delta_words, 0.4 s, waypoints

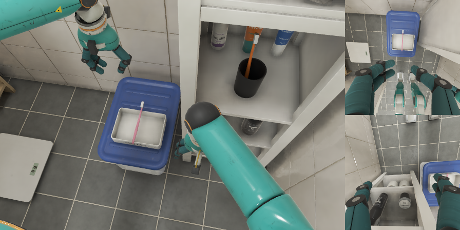R 53 732 223, 6 100 -2, -97 6 22, 126, tips 0 -75 146, 12 74 147, -12 74 147. L -183 573 413, 0 100 -1, 98 0 -19, 33, tips 0 26 145, 12 -24 146, -12 -24 146. Camera 1293, -4 90 43, 100 4 0

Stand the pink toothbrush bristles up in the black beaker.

R right 1 down 105 near 1 tipaway 0t500500500i500500500 L down 106 tipaway 0 open 1t500500500i500499500m500499500
